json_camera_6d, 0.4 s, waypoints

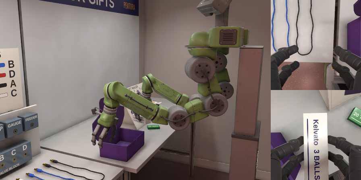R 39 174 1686, -17 90 41, 79 -12 60, 38, tips 18 -27 146, 18 27 146, -18 27 146, -18 -27 145. L -151 237 1231, -23 93 30, 45 -17 88, 70, tips 19 43 147, 18 -42 147, -18 -43 147, -18 43 147. Base. Camera 635, 0 -98 -20
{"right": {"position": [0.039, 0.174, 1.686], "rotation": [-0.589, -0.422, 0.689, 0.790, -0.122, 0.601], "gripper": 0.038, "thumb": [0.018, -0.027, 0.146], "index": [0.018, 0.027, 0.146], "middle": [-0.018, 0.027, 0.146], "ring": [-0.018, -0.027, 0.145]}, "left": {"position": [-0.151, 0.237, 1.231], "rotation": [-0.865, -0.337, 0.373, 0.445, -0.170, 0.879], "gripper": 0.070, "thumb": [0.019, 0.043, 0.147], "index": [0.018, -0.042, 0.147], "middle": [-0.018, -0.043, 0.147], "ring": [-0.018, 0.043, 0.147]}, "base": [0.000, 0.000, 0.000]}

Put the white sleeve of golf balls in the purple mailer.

{"right": {"position": [-0.026, 0.197, 1.561], "rotation": [-0.760, -0.410, 0.505, 0.602, -0.149, 0.785], "gripper": 0.023, "thumb": [0.018, -0.011, 0.141], "index": [0.018, 0.005, 0.139], "middle": [-0.018, 0.004, 0.138], "ring": [-0.018, -0.005, 0.139]}, "left": {"position": [-0.151, 0.238, 1.231], "rotation": [-0.865, -0.337, 0.372, 0.445, -0.172, 0.879], "gripper": 0.070, "thumb": [0.019, 0.044, 0.146], "index": [0.018, -0.043, 0.147], "middle": [-0.018, -0.042, 0.147], "ring": [-0.018, 0.042, 0.147]}, "base": [0.000, 0.000, 0.000]}
